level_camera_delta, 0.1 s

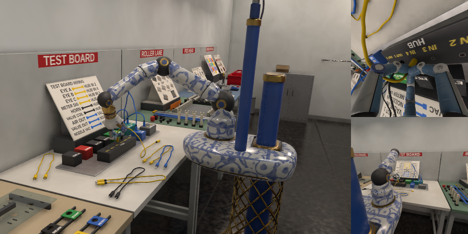R -276 508 1528, 14 86 49, -95 25 -16, 1, tips 0 -8 134, 5 3 128, -8 8 135. Base. Camera 597, 1 25 97, 100 -5 0

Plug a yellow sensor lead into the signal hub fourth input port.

R501501499499500499499t500498497i505502503m501496495 B500500500
